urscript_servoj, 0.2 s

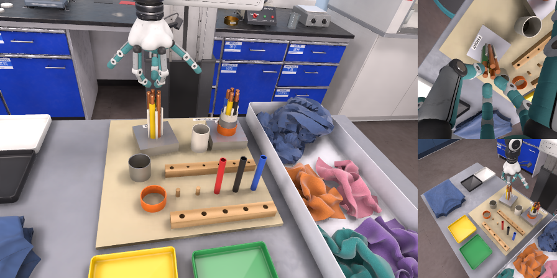R joints 25 22 140 5 19 -20, 364 -130 220, 1 3 -100, 98 -17 0, 24, tips 0 -20 147, 113 -37 129, 11 16 146, -12 16 147, -112 -36 130. Torso joints 884. Camera 995 -156 548, -74 23 -63, 21 97 11
servoj([0.4277, 0.3832, 2.4409, 0.0915, 0.3251, -0.3409])
rq_move(216)
set_thumb([0.000, -0.020, 0.147])
set_index([0.113, -0.037, 0.129])
set_middle([0.011, 0.016, 0.146])
set_ring([-0.012, 0.016, 0.147])
set_little([-0.112, -0.036, 0.130])
set_torso([0.884])

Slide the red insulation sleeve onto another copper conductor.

servoj([0.4168, 0.3842, 2.4367, 0.0914, 0.3278, -0.3298])
rq_move(211)
set_thumb([0.000, -0.022, 0.146])
set_index([0.112, -0.037, 0.129])
set_middle([0.013, 0.018, 0.146])
set_ring([-0.013, 0.018, 0.147])
